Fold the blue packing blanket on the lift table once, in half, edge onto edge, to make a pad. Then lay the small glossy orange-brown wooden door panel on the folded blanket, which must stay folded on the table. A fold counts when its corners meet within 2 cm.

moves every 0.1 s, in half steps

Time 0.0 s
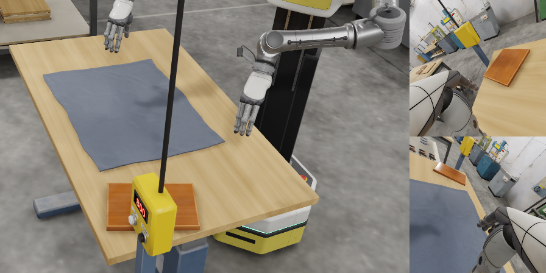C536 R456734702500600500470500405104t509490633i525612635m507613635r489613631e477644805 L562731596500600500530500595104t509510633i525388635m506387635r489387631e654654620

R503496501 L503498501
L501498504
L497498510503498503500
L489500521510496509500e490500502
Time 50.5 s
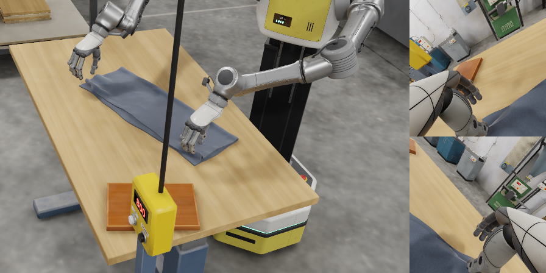C536 R426764694494600493435491425045t513520634i525582635m506581635r489582631e478705799 L527764604497600497565504576045t514480634i525419635m507419635r489418632e631686628

R503466501 L503466503
R503480501 L503480501
R503490501 L503492501
hold
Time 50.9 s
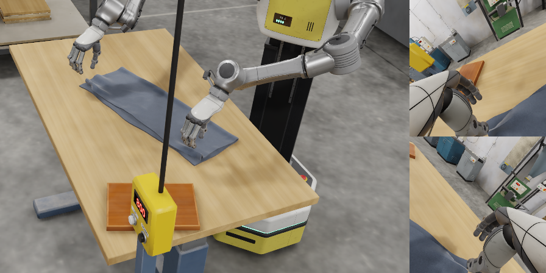C536 R426760694495600493435491425045t513520634i525582635m506581635r489582631e477701800 L527760605498600497565504576045t514480634i525419635m507419635r489418632e631683627

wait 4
L504496500
hold
hold
R504500500t500502500 L503500503t500499500r500501500
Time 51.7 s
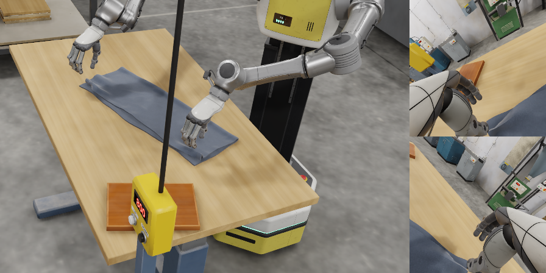C536 R426760694495600493435491424045t513520634i525582635m506581635r489582631e477701800 L527759604498600497565504576045t514480634i525419635m507419635r489418632e631683627

R508512505502500499500t501505500i500497501m500496500r500496500 L505512509t501496500i500503500m500504500r500504500
R515524511t501506500i500496501m500495500r500495500 L507526514501500497500t501494500i500505500m500505500r500505500
R521536516503500497500t501505500i500495500m500495500r500495500 L511536517503500497500m500505500r500505500
R522542518503500497500t500501500i500498500m500499500r500496500 L511540517t501496500i500505500m500504500r500504500e496524506
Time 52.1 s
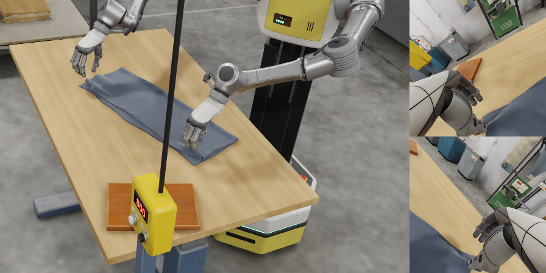C536 R428763695495600494435493424036t514525635i525578636m506577635r489578631e478704801 L528763606499600498565503576036t514475634i525423635m507423635r489423632e631686627

R516540515503500497500t501509498i500494499m500497499 L509540514502500499500t501491498i500505499e494524507
R512538510t500501500i500498500m500498500r500499500 L506538511t500499500i500501500m500501500
R508532505t500504499i500497499 L505534507t500498500i500501500m500501500
R505528502t500497500i500500501 L504528505t499503501i500499501m499500500
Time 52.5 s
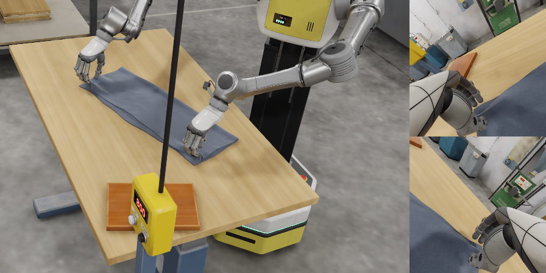C536 R431773698497600496435495424028t515529634i525574635m506574635r489575631e480709801 L529773609500600499565501576028t515471634i525426635m507426635r489426631e631691628

R504524500t500498500i500500501 L504522500
R503518501i500501500 L503520501
L503510501
R503502503t500500501i500497500m500498500r500498500 Lt500498500i500503500m501501500r500502500
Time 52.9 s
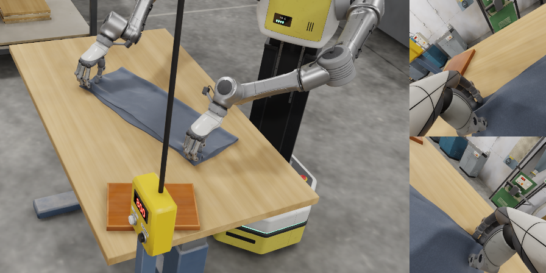C536 R431777698497600496435495424029t515528634i525574635m506574635r489575631e481712801 L529777609500600499565501576030t515472634i525426636m506426635r489426631e630694629

Rt500501500i500498500m500499500r500496500 Lt500497499i500503499r500504500
R504498505t501512497i499493498m500496499r500493500 L503498503t501489497i499506498m500503499r500506500
R507498506t500502500i500497500m500497500r500498500 Lt500497500i500503500m500502500r500502500
R507496506t500501501i500497500m500495500r500497500 L503498503t500499501i500502501m500504500r500502500
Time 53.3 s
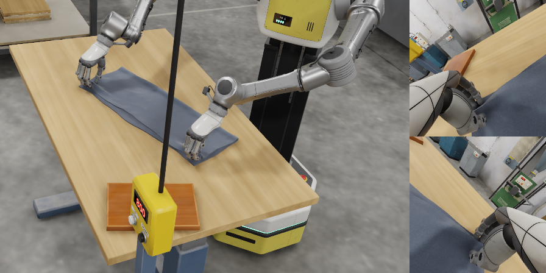C536 R431778698497600496435495424018t516535633i524568635m506570635r489569631e481712801 L529777609499600499565501576019t516465633i524431635m506429635r489431631e631694629

R507496506t500499502i500498501r500498500 Lt500501502i501502501m500504501r500502500
R505496507t500502501i500496500m500495500r500496500 L505496502t500498500i500504500m500504500r500504500
R506496504t501504500i500495500m500495500r500495500 Lt501496500i500506500m500505500r500506500
R506496504t501505500i500495500m500495500r500495500 L503496503t501495500i500505500m500505500r500506500
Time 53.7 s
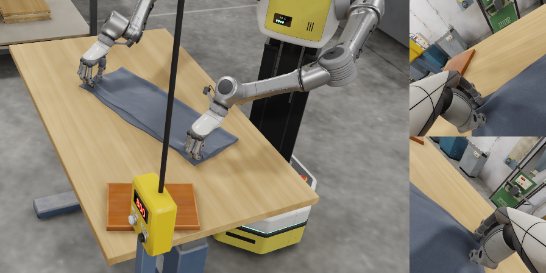C536 R432777699497600496435495424012t516536634i525565635m506564635r489565631e482712802 L530777609499600499565501576014t516464634i525435636m507434635r489435632e631694629

R506496504i500495500m500495500r500495500 Li500506500m500505500r500506500
R507496506t501504500i500495500m500495500r500495500 L503496503t501496500i500506500m500505500r500506500
Rt501505500i500494500m500495500r500495500 Lt501496500i500506500m500505500r500506500
R504496505t501505500i500494500m500495500r500495500 L505496502t501495500i500507499m500505500r500506500
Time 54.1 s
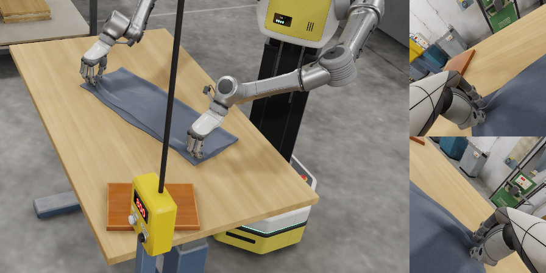C536 R433777700497600496435495424004t517539635i525559636m506559636r489559631e482712803 L530777610499600499565501576003t517461635i525442636m507440636r489443632e631694629

R503496503t501506500i500493499m500494500r500495500 L503498503t501494500i500507499m500506500r500506500
Rt501503499i500492498m500493499r500495500 Lt501493499i499507498m500506499
Rt502514496i498491497m500495497r500496500 Lt501494499i499505499
Rt504532487i495482493m499490494 Lt503476491i496513495m499508496
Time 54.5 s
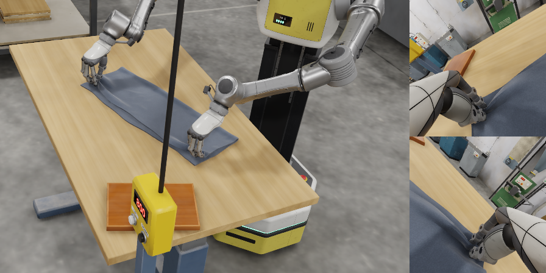C536 R433777700497600496435495424001t516538636i526555636m507556637r489553632e483711804 L530777610499600499565501576001t516461636i526444636m507443637r489449632e631694629

Rt507547476i492475488m498486492 Lt505460481i493522490m499513493
Rt507550472i491473486m498484491 Lt508450471i492527486m498516491
Rt507549472i491475487 Lt507450472
Rt507549472i491474486 Lt507451471
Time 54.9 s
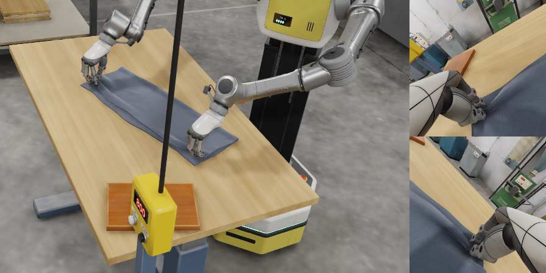C536 R433777700497600496435495424000t517541635i526554636m508555636r489551631e482711804 L530777610499600499565501576000t517459635i526446636m510444636r489449632e631694629

Rt507549472 Lt507451471i491527485
Rt507549472 Lt507451471
Rt507549472 Lt507451472
Rt507549472 Lt507451472
Rt507548472 Lt507451472
Rt507548472i491472485 Lt507451472m495517491
Rt507548472 Lt507451472
Rt507548472 Lt507451472
Rt507548472 Lt507451472
Rt507548472 Lt507451472
Rt507548472 Lt507451472
Rt507548472 Lt507451472
R503494501t507548472 L503494501t507451472
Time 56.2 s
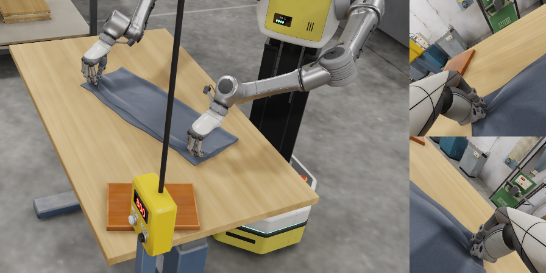C536 R433777700497600496435495424000t517541635i526555636m509555636r489551631e482711804 L530777610499600499565501576000t517458635i527445636m509443637r489449632e631694629

R500484500t507548472 L502484499t507451472
R499472496t507548472 L499474496t507451472
R495468493t507548472 L497468493t507451472e491476499
R489472489t507548472 L495472491t507451472e485476501
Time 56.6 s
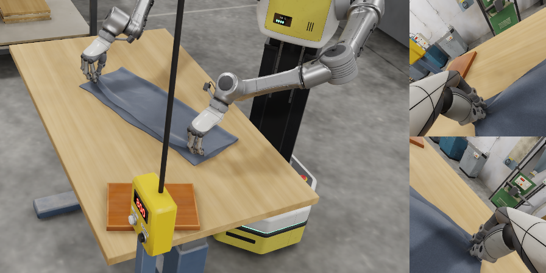C536 R432773700497600496435495424000t517541635i526555636m509555636r489551631e481709803 L529773609499600499565501576000t517458635i527445636m509443637r489449632e631691628

R484482485t507548472 L491482486t507451472
R480494482t507549472 L489494483t507451472
R480504482t507549472 L489504483t507451472
R486514484t507549472 L493514488t507451472
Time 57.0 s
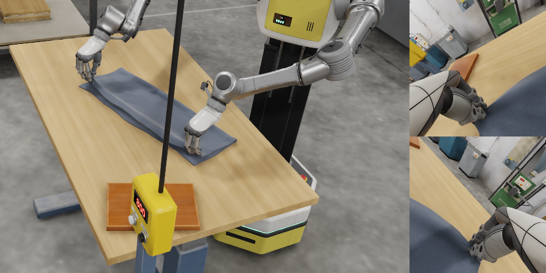C536 R429771696498600496435495424000t517541635i526555636m509555636r489551631e478708799 L527771606500600499565501576000t517458635i527445636m509443637r489449632e629690629

R492520490t507548472 L495522493t507451472
R499520496t507548472 L499520498t507451472
R502510499t507548472 L502512499t507451471
Rt507548472 Lt507451471
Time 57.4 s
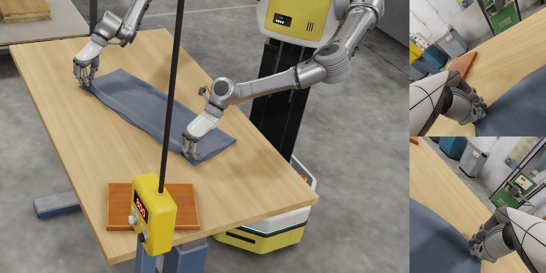C536 R427776694498600496435496424000t517541635i526555636m509555636r489551631e478711796 L526775604500600499565501576000t517458635i527445636m509443637r489449632e627693631

Rt507548472 Lt507451471
Rt507548472 Lt507451472
Rt507548472 Lt507451472
Rt507549472 Lt507451471
Rt507549472 Lt507451471
Rt507548472 Lt507451471
Rt507548472 Lt507451471
Rt507548472 Lt507451471
Rt507549472 Lt507451471
Rt507549472 Lt507451471
Rt507548472 Lt507451471
Rt507548472 Lt507451471
Rt507549472 Lt507451471
Rt507549472 Lt507451471
Rt507549472 Lt507451471
Rt507548472 Lt507451471
Rt507548472 Lt507451471
Rt507549472 Lt507451471
Rt507549472 Lt507451471
Rt507549472 Lt507451471
Rt507548472 Lt507451471
Rt507549472 Lt507451471
Rt507549472 Lt507451471
Rt507549472 Lt507451471
Rt507549472 Lt507451471
Rt507549472 Lt507451471
R499496498t507549472 L502496499t507451471
R496494495t507549472 L500494500t507451471
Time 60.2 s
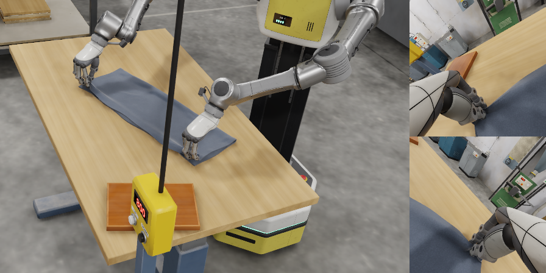C536 R427776694497600496435495424000t517541635i526555636m509555636r489551631e478711796 L526775604499600499565501576000t517458635i527445636m509443637r489449632e627693631

R496496495t507549472 L499496498t507451471
R497498497t507548472i491473485 Lt507452472
R499500498t505537481i494481490m497490494r500504500 L502500499t505463481i494520490m497512493r500496500
Rt501514494i498499499m498501498r500509500 Lt501487494i497503497m497501497r500491500
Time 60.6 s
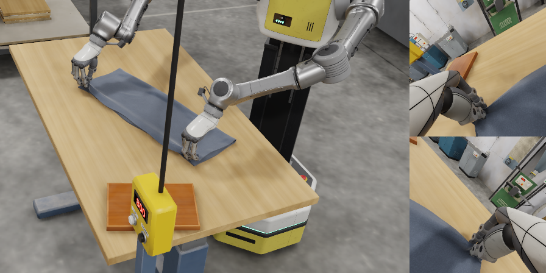C536 R425775693497600496435495424000t517542635i527555636m509556636r489551631e478711795 L525775604500600499565501576000t517458635i526445636m509443637r489449632e627693631

Rt499496498i498508499m499508499r500509499 Lt499504498i499491499m498493498r500487500
Rt499493499i499509499m499508499r500509500 L503498501t499507499i500490499m498492499r500489500
Rt499492500i499508498m499508500r500507500 Lt499508500i500491500m499492500
Ri500505500m500504501 Li500496500m499497500
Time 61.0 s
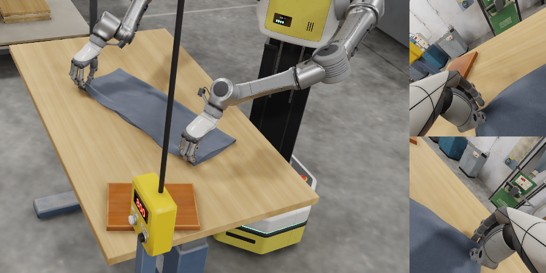C536 R425776693497600496435495424013t516536634i525565635m506566635r489564631e478711795 L525775603499600499565501576014t516464634i525434635m507434635r489434632e627693631

Rt500499500i500501500m500500501 Lt500501500i500501500
Rt500498500i500502500m500502500r500504500 Lt500502500i500499500m500499500r500497500
R500496500i500501500 L500498500m500498500
R499496498i500502501 L499498498
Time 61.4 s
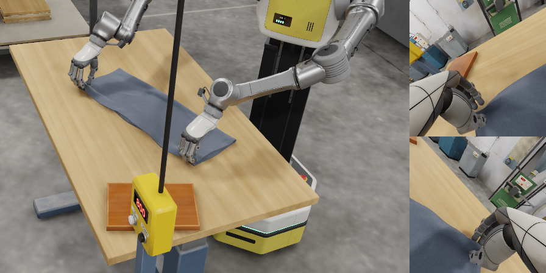C536 R425776693497600496435495424019t516533634i525568635m506568635r489568631e478711795 L525775603499600499565501576018t516467634i525432635m506432635r489432632e626694631

R499498496t499496500i500503500m500503500r500504500 L499498498t499504500i500496500m500496500r500496500
R499498496t500497500i500502500r500502500 L499496496t500502500i500498500m500498500r500498500
R499496496t499495500i500505500m500505500r500505500 L499496496t499504500i500495500m500496500r500495500
R499494496t500498500i500502500m500502500r500502500 L499494496t500502500i500498500m500498500r500498500
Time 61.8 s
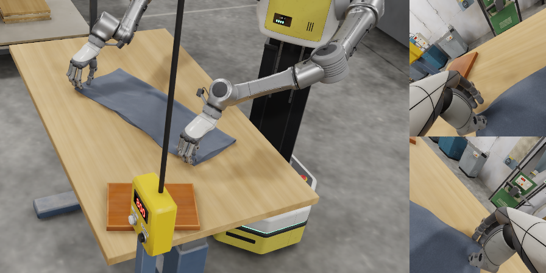C536 R424776692497600496435495424026t515529634i525572635m506572635r489572631e477711794 L524775602500600499565501576025t515470634i525429635m506429635r489428632e625694632

R499490496t499496500i500504500m500504500r500504500 L499492496t499504500i500496500m500495500r500496500
R499486498t500498500i500502500m500502500r500502500 L499486496t500502500i500499500m500499500r500499500
R499474498t499495500i500505500m500505500r500505500 L499476498t499504500i500496500m500496500r500496500
R503462501t499494500i500506500m500506500r500506500 L503464501t499507500i500494500m500494500r500493500
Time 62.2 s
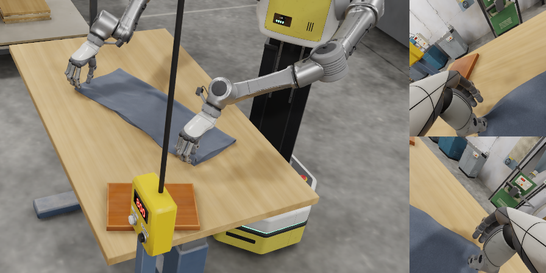C536 R424773691497600496435495424034t514526634i525576635m506576635r489577631e476709793 L523773601499600499565501576032t515473634i525425635m506425635r489424632e625692632

R509448507 L510450509i500494500m500494500e505460490
R514442516 L517440517
R525442527i500501500 L526442529
R532452535 L532452535
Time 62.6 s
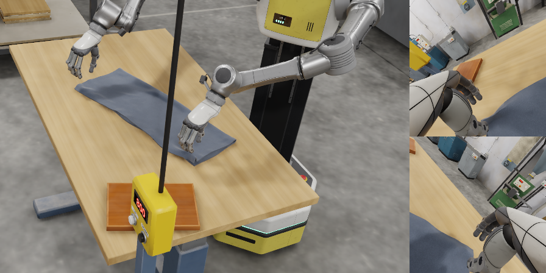C536 R426762694497600496435495424044t514521634i525581635m506581635r489581631e476702798 L526762604499600499565502576044t514479634i525419635m506419635r489418632e629684628

R532468535 L532468535
R526482531e509480524 L528482530
R515492518502500499500 L517494517
R507496506 L507498506
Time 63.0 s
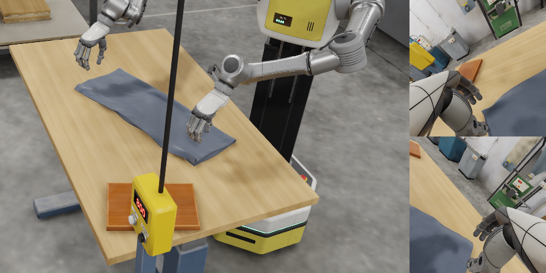C536 R431758699497600496435495424044t514521634i525581635m506581635r489581631e479698804 L531758610499600498565502576044t514480634i525419635m506419635r489418632e634680625

hold
hold
R495508491502500499500t500502500i500498500m500499500r500499500 L497508499t500497500i500502500m500502500r500503500
R489520481503500497500t500503500r500497500 L491518493t501494500i500505500m500505500r500506500
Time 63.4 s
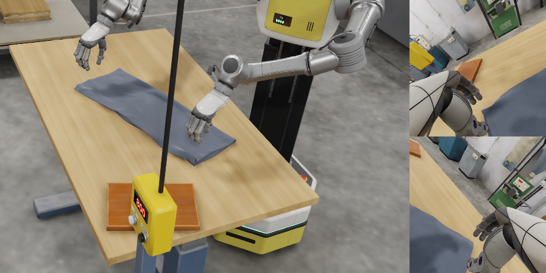C536 R431759699498600497435496424043t514521634i525581635m506581635r489581631e478698803 L531758610499600499565501576043t514479634i525420635m506420635r489419632e634681626

R481530471505500496500t501515498i499492499m500496499 L487528488i500505500
R477534468505500496500t500501500i500498500m500498500 L484532485t501496500i500505500m500505500r500505500
R477534466505500496500t500507499i500496500m500497500 L484534485t501491498i499505499m500502499
R480534469505500496500t499494501i500502501m500500501 L486532486t500501500i500501500m500501500e474524516
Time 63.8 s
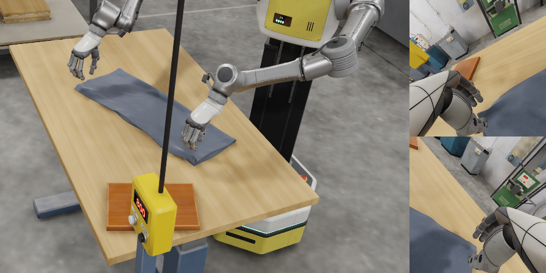C536 R426767692501600501435502424032t515528633i525576635m506578635r489578631e474700793 L527766607500600499565500576029t515471634i525426635m506426635r489426632e630686628

R485532476505500496500i500502500 L490532491t500498500i500502500m500501500
R490532485 L493532492t500489497i500507498m500504499
R496530491 L497530497t500499500i500501500m501500500
R501528497 L502528499t499505501i500497501m500499501
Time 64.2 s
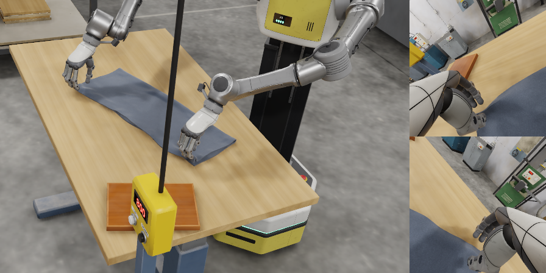C536 R423774688504600504435505424037t514524634i525578635m506578636r489578631e472705787 L525773605500600499565501576019t516465632i525431634m506428634r489426632e626691631

R503524501 L503524501
R503518501500500500500 L503520501
R503510501 L503510501
Rt500502500i500499500m500498500r500499500
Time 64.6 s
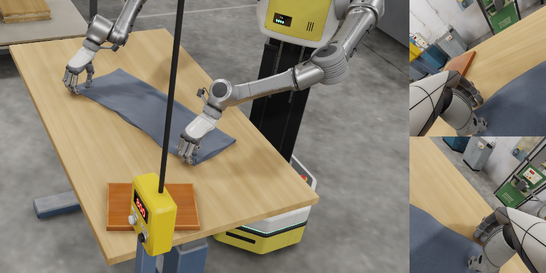C536 R423778688504600504435505424038t514524634i525578635m506578636r489578631e473708786 L525777605500600499565501576030t515472634i525427636m506426636r489426632e626695632

R504498505t500503500m500499500r500496500
R505498507t501512498i500495499m500497499r500494500 Lt500499500i500502500m500502500r500502500
R507498506499500503500t500503500i500498500m500497500r500499500 Lt500497500r500504500
R507498506497500503500t500503500i500497500m500495500r500497500 Lt501488498i499507499m500504499r500506500
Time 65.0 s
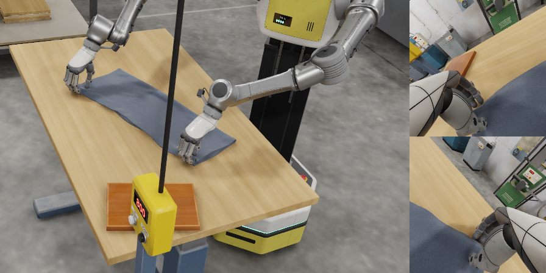C536 R424778689504600504435505424029t515530634i525574635m506576635r489574631e473708787 L525777605499600499565501576028t515472634i525428636m506427636r489427632e626695632

R507496506495500504500t500501501i500497501m500495500r500497500 L503496503t500498500i500503500m500503500r500503500
R507496506493500505500t500502501m500495500r500496500 Lt500498501i500503500m500505500r500502500
R509496507492500507500t500502500i500496500m500496500r500496500 Lt499500500m500501500r500503500
R509496507490500508500t501509497i500494498m500497499r500495500 Lt502480494i499512497m500505498r500505500
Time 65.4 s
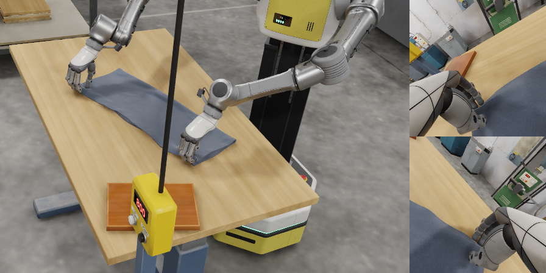C536 R424778690500600499435499424021t516533634i525571636m506569635r489570631e475710790 L525777605499600499565501576018t516467634i524433635m506432635r489433632e626695632

R509496507490500508500t503526490i498485495m500492497r500494500 Lt504464484i498521492m500510495r500505500
R507496508492500507500t505538482i497478492m500489495 L503496503t505462480i497522490m500512495
R507496506t504532483i498481493m500490496 Lt504468482i497520490m500510496r500503500
R507494506497500503500t503528484i498481492m500492497r500498500 Lt503469482i498522490
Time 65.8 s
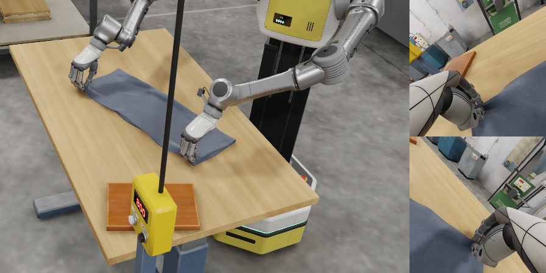C536 R425777691495600494435492424000t518548630i524563634m506562633r489564631e478713794 L525777605499600499565501576000t518453631i523437634m506439632r489438632e626695631

R507494506t503529483i498480491m499491497r500497500 Lt504469482i498524489r500503499
R506496504t503529483i498479491r500497500 Lt504469482m499509497
R505496502t503530483i498478491m499490496r500497500 Lt504468482i500526489r500502500
Rt503530483m500490496 Lt504468481m500510496r500502500
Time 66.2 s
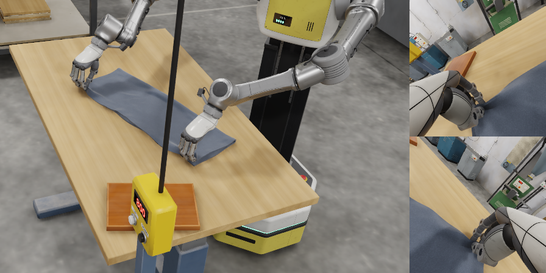C536 R426777691494600493435491424000t519549630i529562634m505561633r489561631e479714795 L525777605499600499565501576000t518453631i526438635m506439633r489441631e626695631

R503496503t503530483i493478491m500489496r500497500 Lt504468481i495525489m500510496r500502500
Rt504531482i489481492r500497500 Lt504467481i497526488m500510496r500502500
Rt504531482i492477490m500488495 Lt504466481i497527488
Rt504532481i500473488 Lt504466480m500511495r500501500
